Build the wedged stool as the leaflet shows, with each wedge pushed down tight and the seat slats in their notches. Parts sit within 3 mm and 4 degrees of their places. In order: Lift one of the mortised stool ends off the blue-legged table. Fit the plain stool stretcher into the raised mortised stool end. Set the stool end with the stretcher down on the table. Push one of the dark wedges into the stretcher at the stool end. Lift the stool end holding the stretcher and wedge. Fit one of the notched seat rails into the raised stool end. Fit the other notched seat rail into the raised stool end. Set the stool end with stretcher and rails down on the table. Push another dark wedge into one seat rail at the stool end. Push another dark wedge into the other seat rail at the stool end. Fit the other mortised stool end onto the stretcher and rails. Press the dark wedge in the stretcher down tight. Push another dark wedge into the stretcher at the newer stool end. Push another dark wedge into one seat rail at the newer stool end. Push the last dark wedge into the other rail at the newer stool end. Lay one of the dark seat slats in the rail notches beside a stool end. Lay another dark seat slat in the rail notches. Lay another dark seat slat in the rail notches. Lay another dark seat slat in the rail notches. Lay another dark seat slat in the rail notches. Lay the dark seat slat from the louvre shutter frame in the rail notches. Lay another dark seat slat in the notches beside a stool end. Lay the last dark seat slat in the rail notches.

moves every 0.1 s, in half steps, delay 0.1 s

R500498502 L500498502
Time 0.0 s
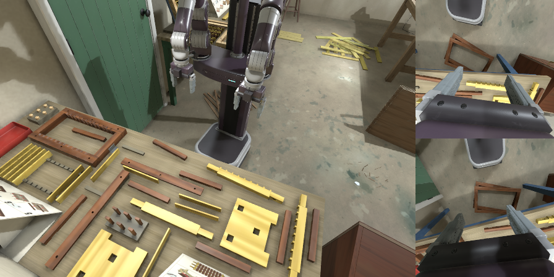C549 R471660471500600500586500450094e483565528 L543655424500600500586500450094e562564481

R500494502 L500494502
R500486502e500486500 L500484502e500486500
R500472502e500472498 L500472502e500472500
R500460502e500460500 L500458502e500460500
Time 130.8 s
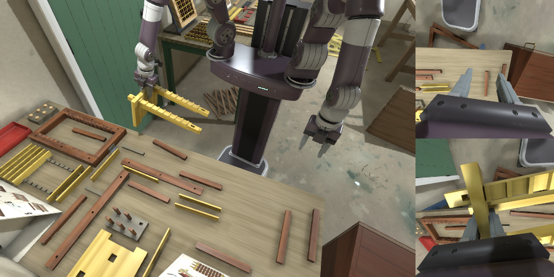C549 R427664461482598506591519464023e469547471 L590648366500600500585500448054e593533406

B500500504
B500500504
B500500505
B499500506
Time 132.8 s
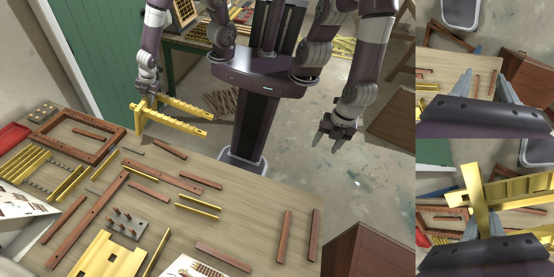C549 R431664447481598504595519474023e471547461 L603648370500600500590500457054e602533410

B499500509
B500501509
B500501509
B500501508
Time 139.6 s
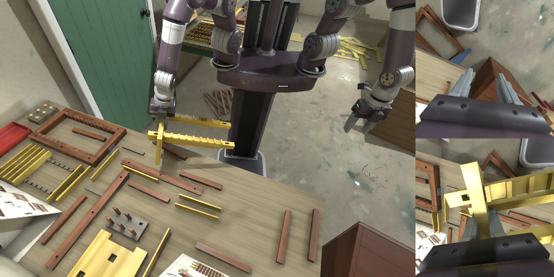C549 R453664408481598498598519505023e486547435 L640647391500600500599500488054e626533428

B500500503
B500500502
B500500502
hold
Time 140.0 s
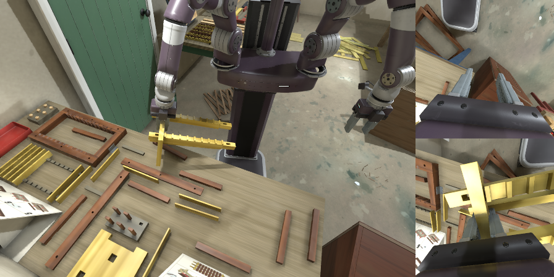C549 R453664407481598498598519506023e487547434 L641648391500600500599500489054e627533429

hold
B499500502
B499501507
B499501511
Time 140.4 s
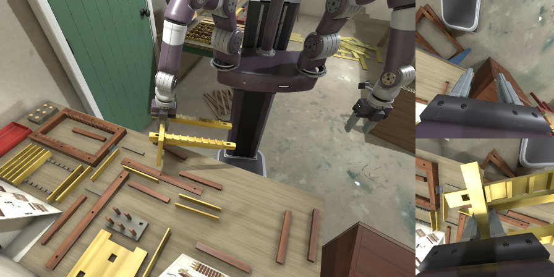C549 R454664406481598498598519507023e487547434 L642648392500600500599500490054e627533429

B499501513
B499501513
B500501510
B500500506
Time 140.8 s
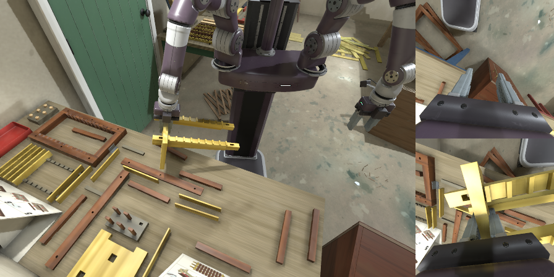C549 R457664403481598497598519510023e489547431 L646648395500600500600500493054e630533431

hold
hold
B500500501
B500500502
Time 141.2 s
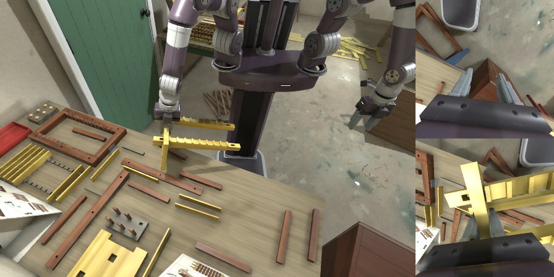C549 R458664402481598497598519511023e490547431 L646648395500600500600500494054e630533432

B500500503
B500500503
B499500504
B499501504
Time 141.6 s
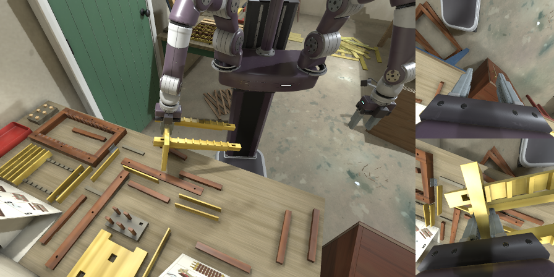C549 R459664401481598497597519512023e490547430 L647648396500600500600500495054e631533433

B500501505
B500500505
B500500506
B499501506
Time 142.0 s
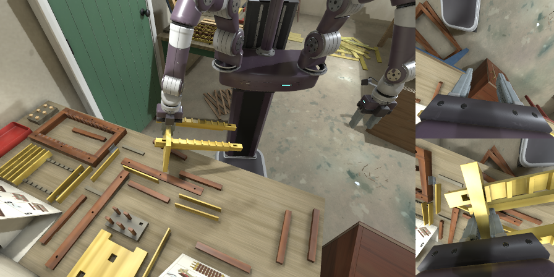C549 R460664400481598496597519513023e491547429 L649648397500600500600500496054e631533434

B499501507
B499500507
B500500508
B500500508
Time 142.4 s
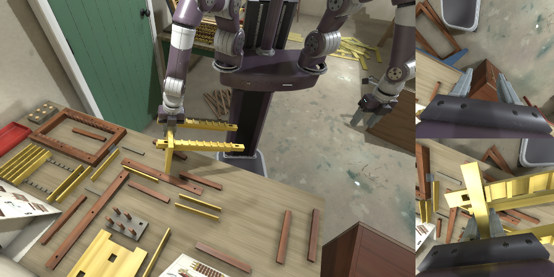C549 R462664398481598496597519515023e492547428 L650648399500600500600500498054e633533435

B500501508
B499501509
B499501509
B499500509
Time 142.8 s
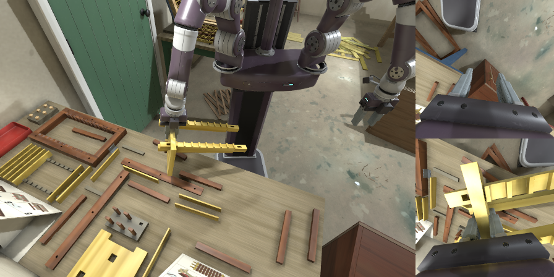C549 R464664395481598496597519518023e494547426 L653648401500600500600500501054e634533437

B500500509
B500501509
B499501509
B499500509
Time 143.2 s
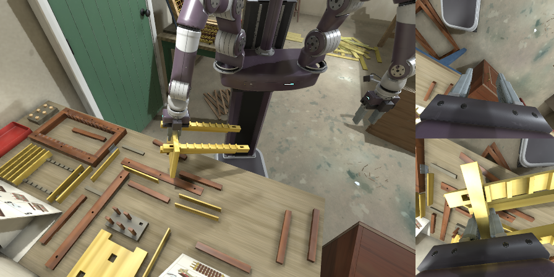C549 R467664393481598495596519520023e496547424 L655648404500600500600500503054e636533439

B499500510
B500501510
B499501509
B499501509
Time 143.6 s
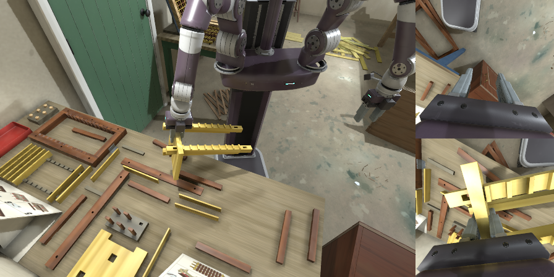C549 R470664390481598495595519523023e498547423 L658648407500600500600500506054e637533441

B499500509
B500500508
B500501508
B500501508
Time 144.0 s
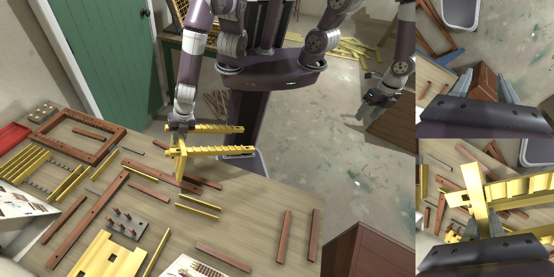C549 R472664388482598494595519525023e499547421 L660648409500600500600500509054e638533443

B499500508
B499500507
B499501506
B500501506
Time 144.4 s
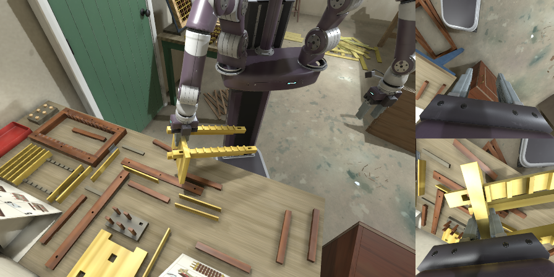C549 R475664386482598494594519527023e501547420 L661648411500600500599500511054e639533445

B500500506
B500500506
B500500505
B500500504
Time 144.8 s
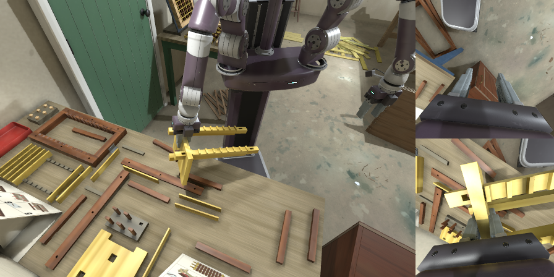C549 R477664385482598493594519529023e502547419 L663648413500600500599500512054e640533446

B499500503
B499501503
B500500503
hold
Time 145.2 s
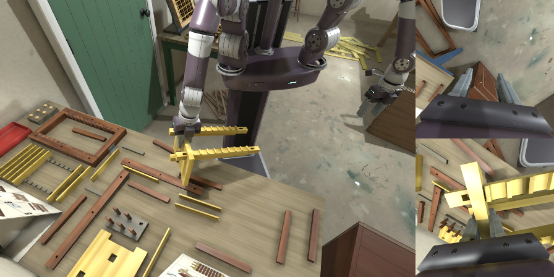C549 R477664384482598493594519530023e503547418 L664648414500600500599500513054e641533447

hold
hold
B500501502
B499501507
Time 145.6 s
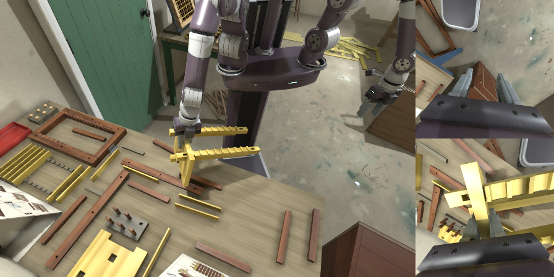C549 R478664384482598493593519530023e503547418 L664648414500600500599500514054e641533447

B499501511
B499501513
B499501513
B499500512
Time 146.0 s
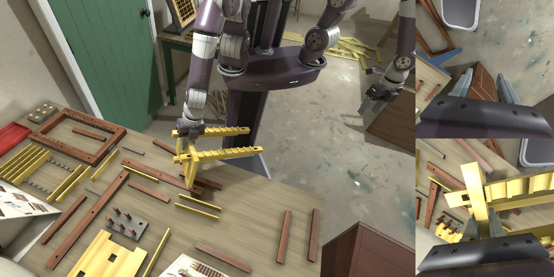C549 R481664381482598493592519533023e505547417 L666648418500600500599500517054e642533449

B500500508
hold
hold
B500500501
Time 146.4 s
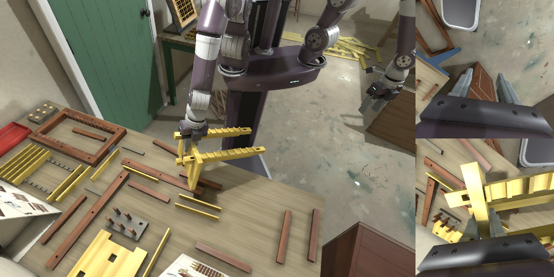C549 R483664380482598492592519535023e507547415 L668648420500600500598500519054e643533451

B500500502
B499500503
B499500504
B500501505
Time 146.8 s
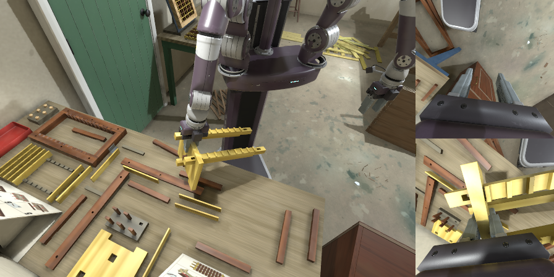C549 R484664379482598492592519535023e508547415 L668648420500600500598500519054e643533452

B500501506
B500500506
B499500506
B499501507
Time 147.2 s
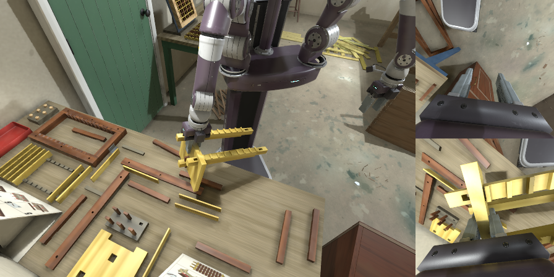C549 R486664378482598492591519537023e509547414 L669648422500600500598500521054e644533453

B499501508
B500500508
B500500509
B500501509
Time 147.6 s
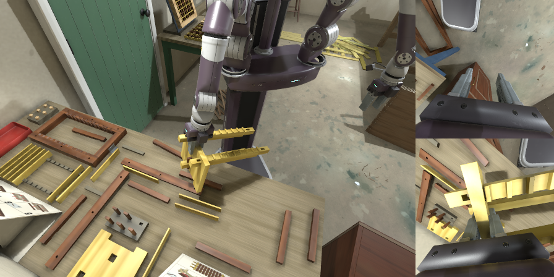C549 R489664377483598491590519539023e511547413 L671648425500600500597500523054e645533455

B499501509
B499500509
B499500509
B499501509
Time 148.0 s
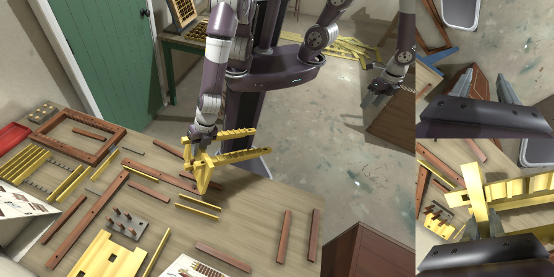C549 R492664375483598491589519541023e513547412 L673648428500600500597500526054e646533457

B499501509
B500501509
B500500509
B500500508
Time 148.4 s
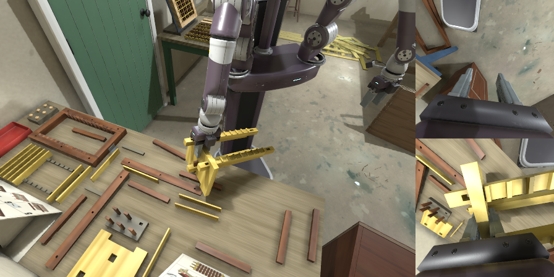C549 R495664373483598491588519544023e515547411 L675648431500600500596500528054e647533460

B499500507
B499501507
B499501507
B500501506
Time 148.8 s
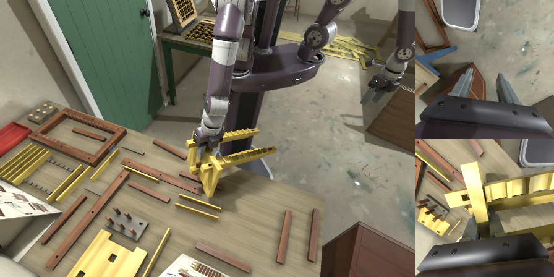C549 R497664371483598490587519545023e517547410 L676648433500600500595500530054e647533462

B500500505
B500500505
B500500504
B500500503
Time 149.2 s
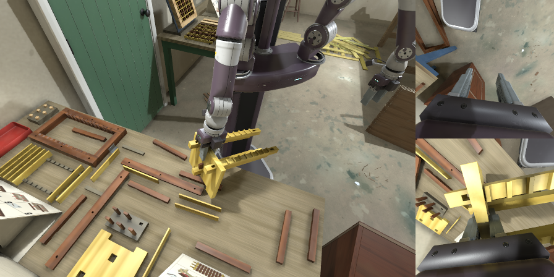C549 R500664370483598490586519547023e518547409 L677648435500600500595500532054e648533463

B500500502
B500500502
hold
B501499502
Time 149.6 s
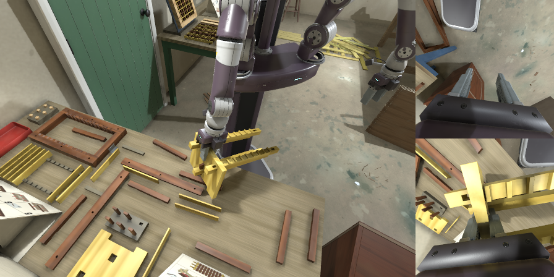C549 R500664370484598490586519547023e519547409 L677648436500600500595500532054e648533464

B503497505
B504496508
B504496507
hold
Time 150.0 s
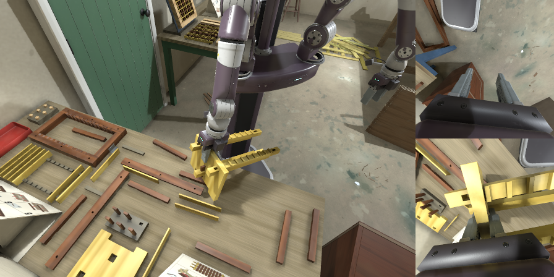C549 R501664367484598490585519549023e519547407 L677648436500600500594500534054e648533463

B501499501
B500500501
B501499502
hold
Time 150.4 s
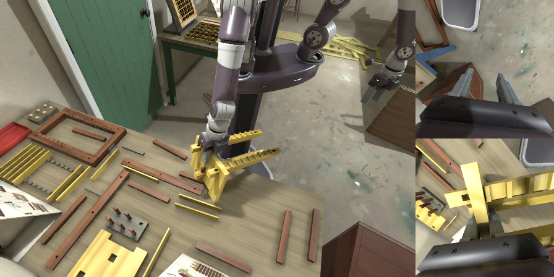C549 R502664367484598489585519549023e519547405 L677648436500600500594500534054e648533463

B501499502
B501499502
B502498503
B502498503
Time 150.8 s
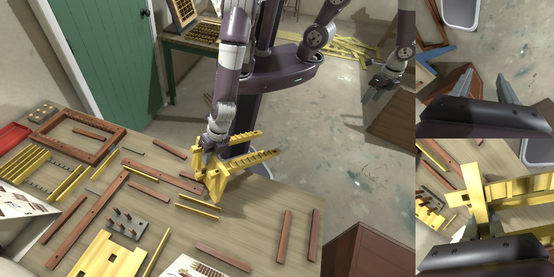C549 R502664365484598489585519550023e520547404 L677648436500600500594500535054e648533463

B502498504
B502498504
B503497505
B503497505
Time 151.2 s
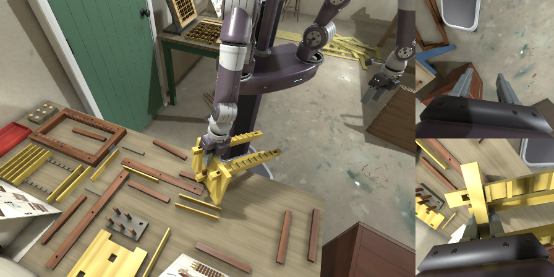C549 R503664363484598489584519551023e520547403 L677648436500600500593500536054e647533463

B503497505
B503497506
B504497506
B504497506
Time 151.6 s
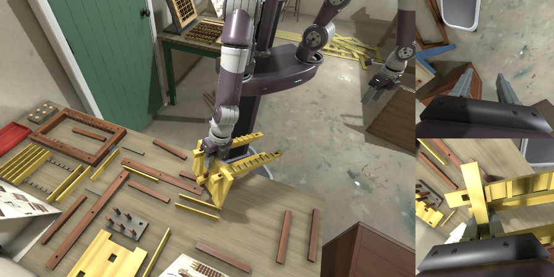C549 R504664361484598489583519552023e521547400 L677648436500600500593500538054e647533462

B504496506
B504496507
B504496507
B504496507
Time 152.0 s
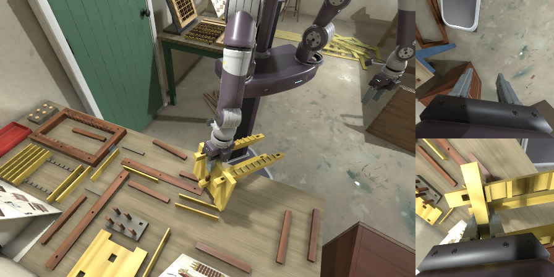C549 R506664357484598489582519554023e521547397 L677648436500600500592500539054e646533461

B504496507
B504496507
B504496507
B504496507
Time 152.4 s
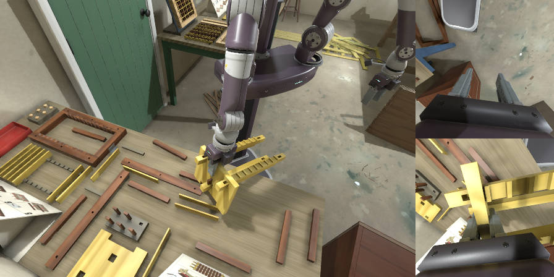C549 R507664354485598488581519555023e522547394 L677648436500600500591500541054e646533461

B504496507
B504496507
B504497507
B504497506
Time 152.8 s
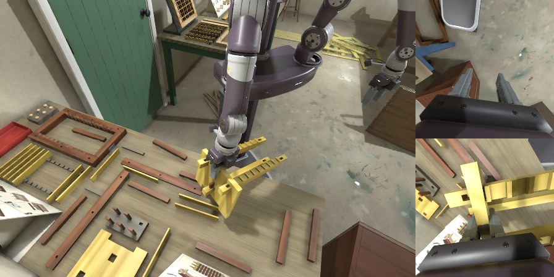C549 R509664350485598488580519557023e523547391 L677648436500600500590500543054e645533460

B504496506
B503496506
B503497507
B503497506
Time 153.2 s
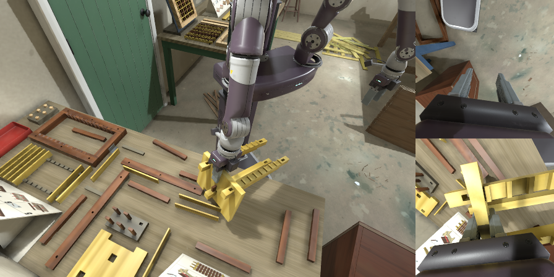C549 R511664347485598488579519558023e524547388 L677648436500600500589500545054e645533460

B504497506
B503497505
B503497505
B503497505
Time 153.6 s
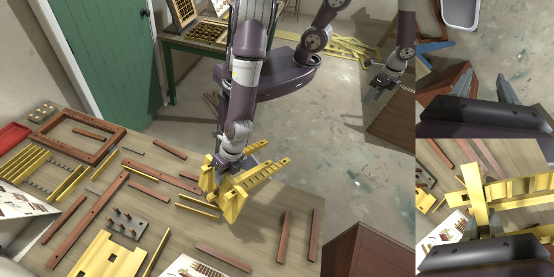C549 R513664345485598488578519560023e525547386 L678648436500600500589500546054e645533459

B503497504
B502498504
B502498504
hold
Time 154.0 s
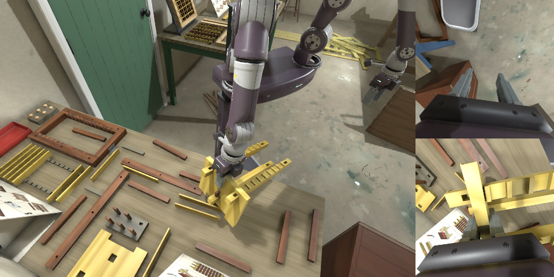C549 R514664342485598487577519561023e526547384 L677648436500600500588500547054e644533459

B501498502
B501499502
B501499502
hold
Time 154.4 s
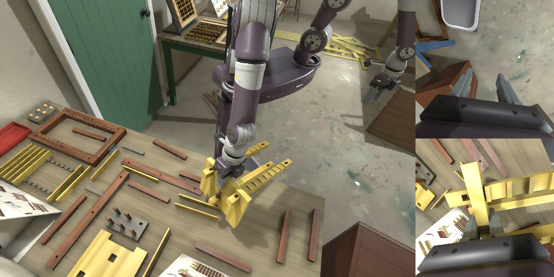C549 R514664342486598487577519561023e526547383 L677648436500600500588500548054e644533459

B501499501
hold
B502499503
B503497506
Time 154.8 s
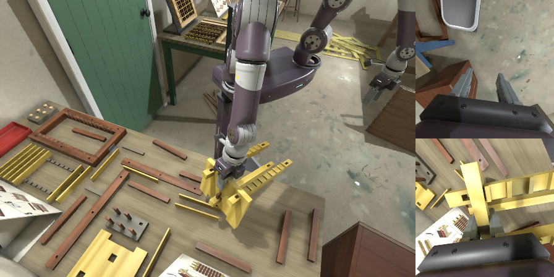C549 R515664341486598487577519561023e526547382 L677648436500600500588500548054e644533458

B504496508
B503496506
hold
hold
